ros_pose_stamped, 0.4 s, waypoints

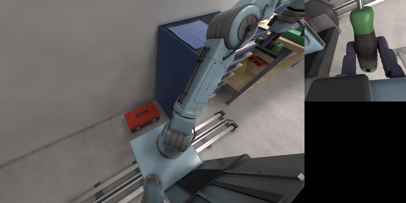R 178 -518 1067, -1 0 -100, -12 -99 0, 33. Base. Camera 2 152 1308, 48 -25 -84, -47 -88 0
pose: {position: {x: 0.1780, y: -0.5178, z: 1.0669}, orientation: {x: 0.998, y: -0.062, z: -0.004, w: 0.001}}
gripper: {position: 0.0325}
base: {forward: 0.0000, left: 0.0000, turn_left: 0.000}

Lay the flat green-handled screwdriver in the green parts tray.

pose: {position: {x: 0.1780, y: -0.5180, z: 1.0669}, orientation: {x: 0.998, y: -0.062, z: -0.003, w: 0.001}}
gripper: {position: 0.0000}
base: {forward: 0.0010, left: -0.0807, turn_left: -0.001}
